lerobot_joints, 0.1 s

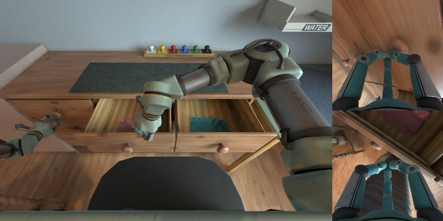R joints 96 9 -103 118 -122 73 3, 365 96 883, 7 30 -95, 1 -95 -30, 7, tips 0 -11 146, 10 6 146, -10 5 146. L joints 53 67 -110 58 -69 -34 13, 542 667 723, 89 19 -41, 41 5 91, 7, tips 0 12 147, 10 -5 147, -10 -5 147. Torso joints 320. Base. Head 0 50. Camera 101 3 1350, 63 0 -77, 0 -100 0
{"right_j1.pos": 95.6, "right_j2.pos": 8.7, "right_j3.pos": -103.0, "right_j4.pos": 118.0, "right_j5.pos": -121.5, "right_j6.pos": 72.5, "right_j7.pos": 2.6, "right_grip.pos": 5, "right_thumb_x.pos": 0.0, "right_thumb_y.pos": -11.5, "right_thumb_z.pos": 146.5, "right_index_x.pos": 10.3, "right_index_y.pos": 5.9, "right_index_z.pos": 146.3, "right_middle_x.pos": -9.7, "right_middle_y.pos": 5.5, "right_middle_z.pos": 146.4, "left_j1.pos": 53.2, "left_j2.pos": 67.4, "left_j3.pos": -110.0, "left_j4.pos": 58.4, "left_j5.pos": -69.5, "left_j6.pos": -33.7, "left_j7.pos": 12.6, "left_grip.pos": 5, "left_thumb_x.pos": 0.0, "left_thumb_y.pos": 11.8, "left_thumb_z.pos": 146.5, "left_index_x.pos": 9.9, "left_index_y.pos": -5.5, "left_index_z.pos": 146.8, "left_middle_x.pos": -10.3, "left_middle_y.pos": -5.5, "left_middle_z.pos": 146.7, "t1.pos": 320.4, "forward.pos": 0.0, "left.pos": 0.0, "turn_left.pos": 0.0, "pan.pos": 0.0, "tilt.pos": 50.4}

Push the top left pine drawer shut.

{"right_j1.pos": 95.6, "right_j2.pos": 8.7, "right_j3.pos": -103.0, "right_j4.pos": 117.9, "right_j5.pos": -121.5, "right_j6.pos": 72.5, "right_j7.pos": 2.6, "right_grip.pos": 5, "right_thumb_x.pos": 0.0, "right_thumb_y.pos": -11.4, "right_thumb_z.pos": 146.6, "right_index_x.pos": 9.8, "right_index_y.pos": 6.2, "right_index_z.pos": 146.7, "right_middle_x.pos": -10.0, "right_middle_y.pos": 5.7, "right_middle_z.pos": 146.6, "left_j1.pos": 53.5, "left_j2.pos": 66.9, "left_j3.pos": -109.9, "left_j4.pos": 57.8, "left_j5.pos": -69.6, "left_j6.pos": -33.3, "left_j7.pos": 12.6, "left_grip.pos": 8, "left_thumb_x.pos": 0.0, "left_thumb_y.pos": 17.9, "left_thumb_z.pos": 149.4, "left_index_x.pos": 10.0, "left_index_y.pos": -5.6, "left_index_z.pos": 146.8, "left_middle_x.pos": -10.6, "left_middle_y.pos": -5.6, "left_middle_z.pos": 146.8, "t1.pos": 320.4, "forward.pos": 0.1, "left.pos": 0.1, "turn_left.pos": 0.0, "pan.pos": 0.0, "tilt.pos": 50.4}
